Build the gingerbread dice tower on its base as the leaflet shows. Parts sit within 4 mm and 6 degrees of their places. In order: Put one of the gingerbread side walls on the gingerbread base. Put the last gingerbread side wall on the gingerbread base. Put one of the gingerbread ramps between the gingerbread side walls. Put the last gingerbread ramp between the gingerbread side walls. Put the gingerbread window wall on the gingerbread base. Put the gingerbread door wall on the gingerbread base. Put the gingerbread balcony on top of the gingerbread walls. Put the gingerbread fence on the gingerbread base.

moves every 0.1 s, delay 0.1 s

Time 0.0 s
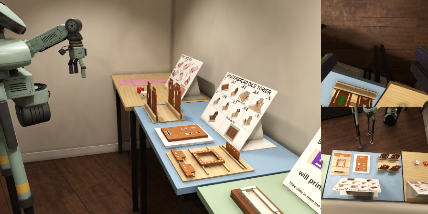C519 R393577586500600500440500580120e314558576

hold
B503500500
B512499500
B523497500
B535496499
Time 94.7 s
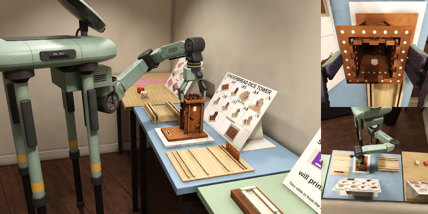C519 R536595547501600501403501476099e482560615

R501506500
R501506500
R500504500
R500500500
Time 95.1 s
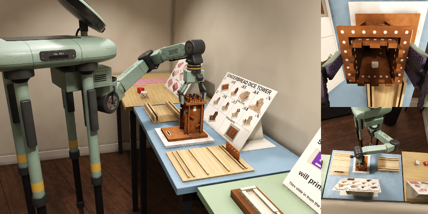C519 R536597547500600500403501476099e482561615

hold
hold
hold
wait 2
R500500500500500500514
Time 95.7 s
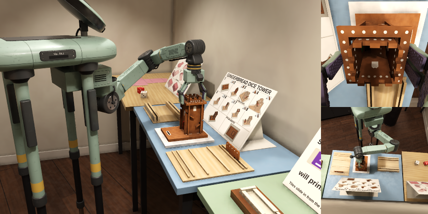C519 R536597547501600501403501476099e482561615

R500500500500500500511
hold
hold
hold
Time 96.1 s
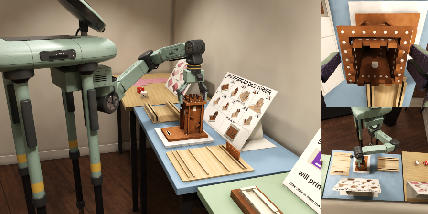C519 R536597547501600501403501476110e482561615

hold
R500492500
R500482499
R502471496500500500503
R506467491500500500486
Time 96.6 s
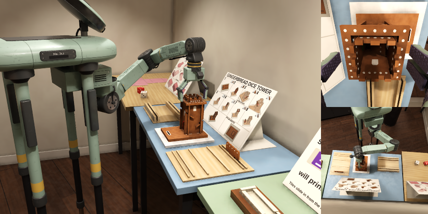C519 R536592547501600501403501476110e482558613

R513480476
R521496461500499500472
R525504454
R524505454500500500471
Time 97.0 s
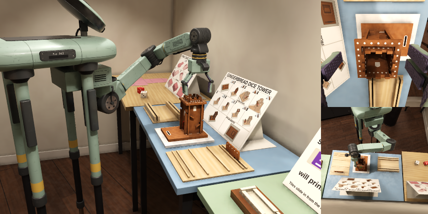C519 R543585534500600500403500475098e492553599

R524508455
R525513456499500499479
R525519461
R523524466500500499490
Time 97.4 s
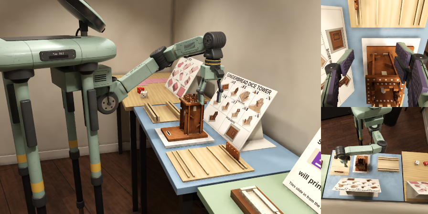C519 R553589515500600500403500475064e503555582

R523530469
R525535472499500499487
R527540474
R527542476500500499491
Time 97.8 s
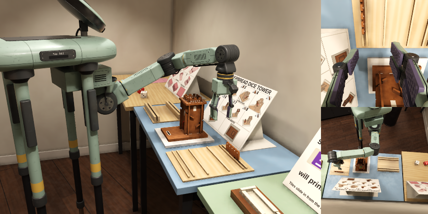C519 R563603501500600500403500475050e511562570

R522536481
R516529486
R509521493
R505514497
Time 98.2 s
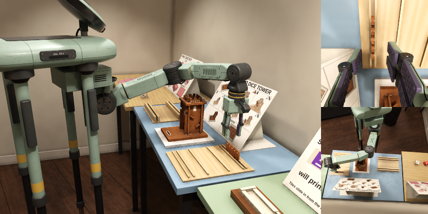C519 R571617494500600501403500475044e515569562

R502506499
R500502500
hold
hold
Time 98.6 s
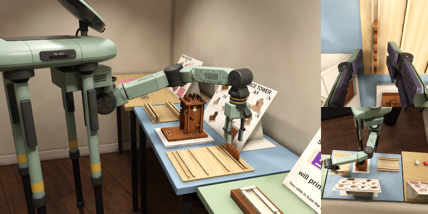C519 R572619493500600500403500475044e515570563

hold
Re497492499
Re495484497
Re493481497
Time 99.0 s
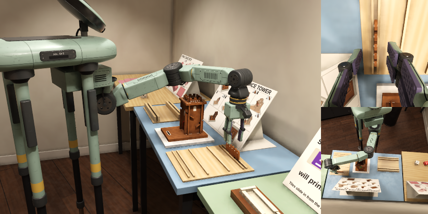C519 R572619493500600500403501475044e514567562

Re494484497
hold
hold
R500507498499500500487e503507502
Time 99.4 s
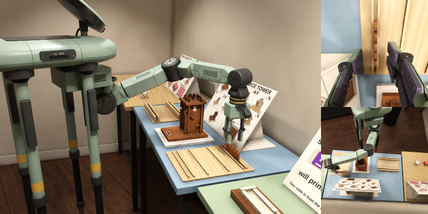C519 R572619493500600500403501475044e513563561

R499515497499500500478e506515504
R500523498e506517504
R500526500
R499521500
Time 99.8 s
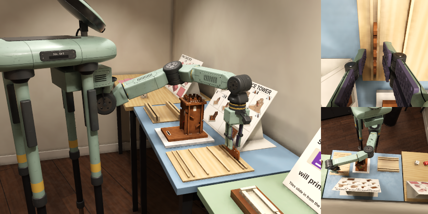C519 R572628493500600500403500475022e515569563

R500511500
R500505500
hold
hold
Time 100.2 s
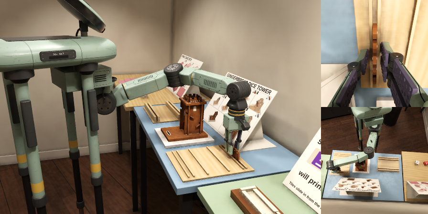C519 R572631493500600499403500475022e515570564

R500500500500499500478
hold
hold
hold
hold
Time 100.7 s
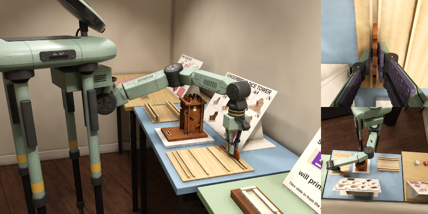C519 R572631493500600499403500474006e515570564

hold
hold
hold
hold
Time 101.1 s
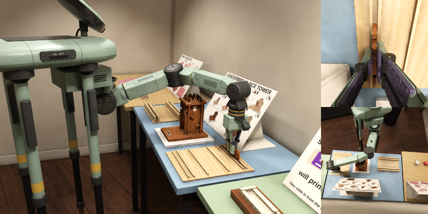C519 R572631493500600499403500474005e515570564

hold
R499491500
R497482500
R491476500
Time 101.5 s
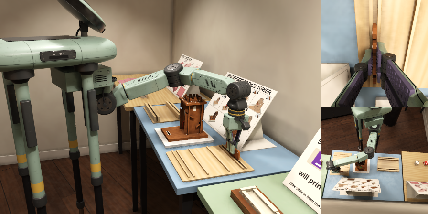C519 R571629493500600499403500474005e515568564

R482476501e496492509
R466482503e495496521
R452493505e494502530
R447498507500501501500e493505531
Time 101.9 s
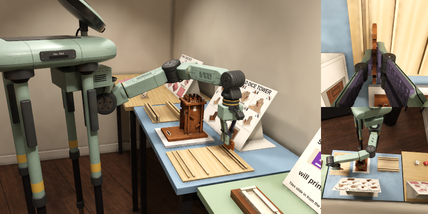C519 R560620494502600499403501474005e512566573

R445499507e491501529
R446499508
R448499509
R450501512e493510524
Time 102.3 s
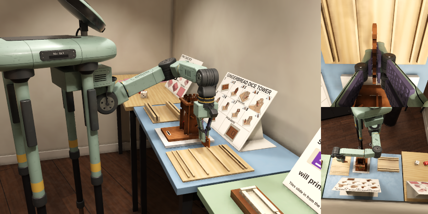C519 R537620497502600499403501475005e507564585

R453503517e493515526
R461504525e487508529
R466503533
R474502541
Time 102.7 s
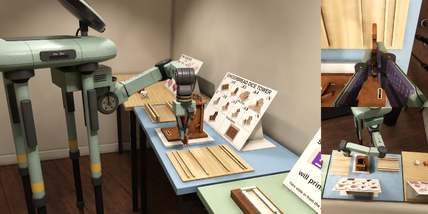C519 R518621507502600499403501475005e502569598

R480502548
R484502552e461507545
R486503551e457506542
R490505542
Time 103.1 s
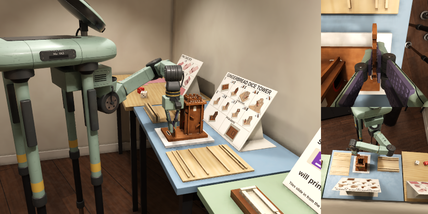C519 R510622528501600499403501475005e485572618

R494507528
R498507517
R499507510
R499506507
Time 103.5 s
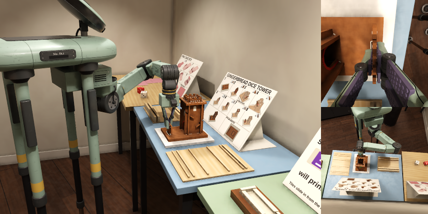C519 R508624539500600499403500475005e478575625

R499506505
hold
R500501501
hold
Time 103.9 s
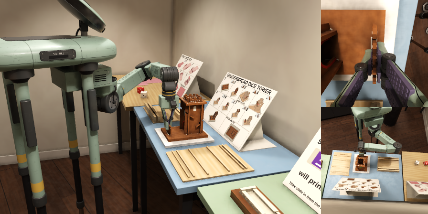C519 R507626541500600499403500475005e477577626

hold
R500501500
R500502499
R500502499
R501502500500501500500
R502503501
hold
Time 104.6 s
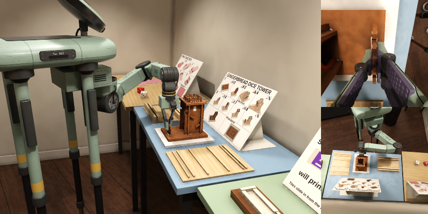C519 R507626541500600499403500476005e477577626

R502504501
R501506500
R500506500
R499505501
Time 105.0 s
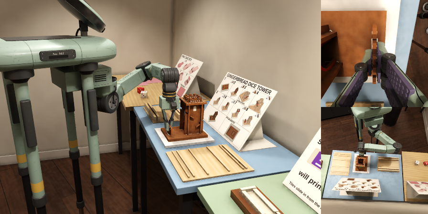C519 R508628541500600499403500476005e477578626

R499504500
R500504500
R500503500
R500502500
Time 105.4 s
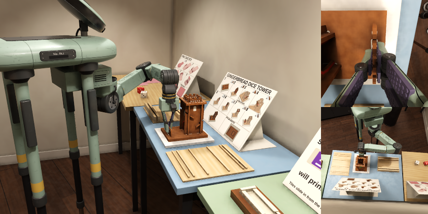C519 R508629541500600499403500476005e478578626

hold
hold
R500500500
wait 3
R500500500500500500524
hold
hold
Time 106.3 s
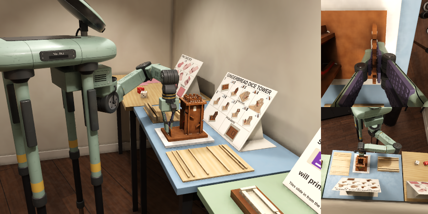C519 R508629541500600499403500476011e478578626

hold
hold
hold
hold
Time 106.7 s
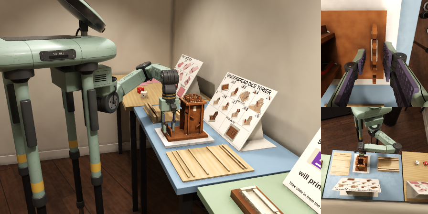C519 R508629541500600499403500476030e478578626

hold
R499495500
R498488500500500500509
R498477499
R497467498500500500519
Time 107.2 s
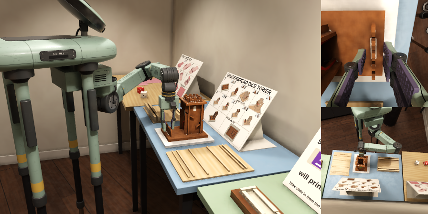C519 R507624541501600499403500476035e477575625

R490464497
R484463496500500500515
R482465495
R483467495500500500507
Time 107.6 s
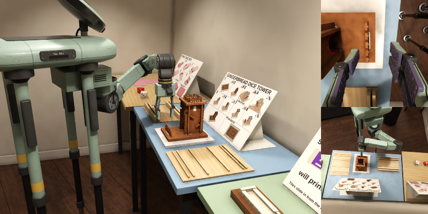C519 R501608539501600499403501476057e475567623

R487477496
R491486498
R495493499
hold
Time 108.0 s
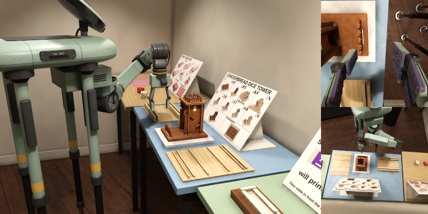C519 R497600538501600499403501476060e473563622

hold
hold
hold
hold
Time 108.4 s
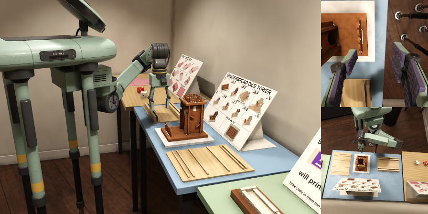C519 R497600538501600499403501476060e474563622

hold
hold
hold
hold
